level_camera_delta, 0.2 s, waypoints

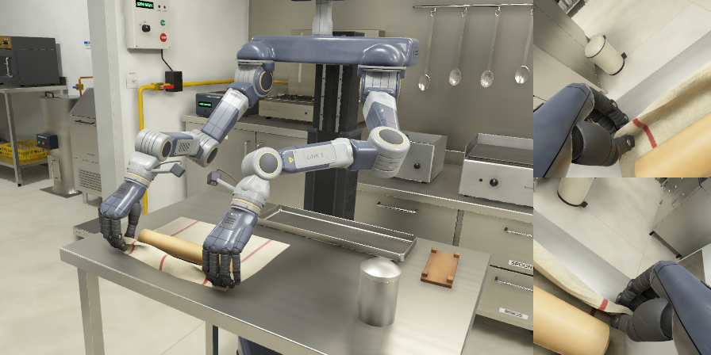R -306 432 921, 0 100 0, -53 0 -85, 0, tips 15 42 125, 20 55 125, 4 51 125, -12 48 122, -27 50 109. L -76 433 777, 0 100 0, 53 0 85, 0, tips 17 -43 124, 22 -57 124, 5 -50 125, -12 -50 122, -28 -52 109. Base. Camera 448, 1 28 96, 100 -3 0

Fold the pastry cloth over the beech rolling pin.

R499493500498500502500t503530485i500487495m501491496r500500500l500501500 L501492500497500502500t501474487i499512495m500507496r500500500l500500500 B500500500
